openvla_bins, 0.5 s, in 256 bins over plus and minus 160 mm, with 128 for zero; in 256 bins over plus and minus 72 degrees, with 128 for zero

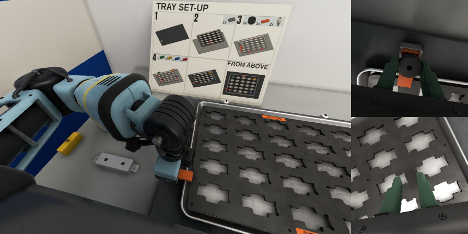R 547 105 302, 22 27 94, 90 31 -30, 24. L -6 149 373, 1 68 74, 27 -71 65, 34. Base. Camera 432, 0 -68 -73

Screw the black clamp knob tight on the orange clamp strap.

128 128 128 128 128 128 57 128 128 128 128 128 129 104 128 128 128
